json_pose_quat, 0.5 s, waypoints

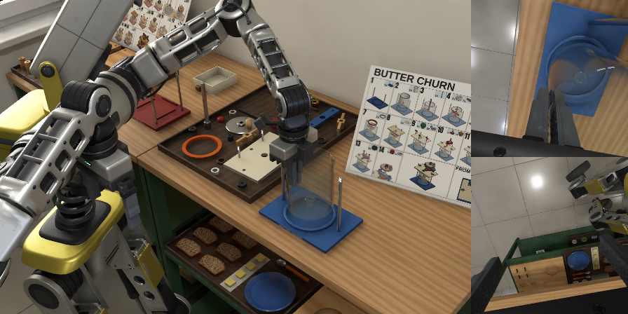R 250 -198 349, 0 0 -100, -91 41 0, 110. L 465 190 162, 0 1 -100, 45 90 1, 5. Base. Camera 756 -806 970, -33 75 -58, 93 35 -7
{"right": {"position": [0.250, -0.198, 0.349], "rotation": [0.002, 0.544, -0.839, 0.001], "gripper": 0.110}, "left": {"position": [0.465, 0.190, 0.162], "rotation": [0.001, 0.229, 0.973, 0.003], "gripper": 0.005}, "base": [0.000, 0.000, 0.000]}

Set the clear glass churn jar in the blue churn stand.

{"right": {"position": [0.249, -0.198, 0.349]}, "left": {"position": [0.462, 0.192, 0.161], "rotation": [0.003, 0.229, 0.973, 0.009], "gripper": 0.000}}
